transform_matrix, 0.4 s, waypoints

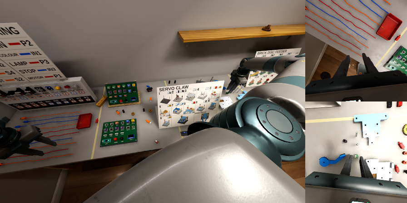R 250 -913 46, -7 -9 -99, -79 61 0, 28. L 504 353 127, 0 0 -100, 27 -96 0, 50. Base. Head -33 54. Camera 114 -42 695, 49 -32 -81, -55 -84 0
right matrix: -0.603 -0.795 -0.074 0.250 -0.789 0.607 -0.095 -0.913 0.120 0.001 -0.993 0.046; gripper: 0.028
left matrix: 0.964 0.266 0.003 0.504 0.266 -0.964 0.004 0.353 0.004 -0.003 -1.000 0.127; gripper: 0.050
base: 0.000 0.000 0.000
head: -0.577 0.942

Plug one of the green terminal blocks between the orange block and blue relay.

right matrix: -0.597 -0.799 -0.074 0.247 -0.793 0.601 -0.096 -0.916 0.121 0.001 -0.993 0.020
left matrix: 0.964 0.266 0.003 0.505 0.266 -0.964 0.003 0.353 0.004 -0.002 -1.000 0.127
base: 0.000 0.000 -0.001
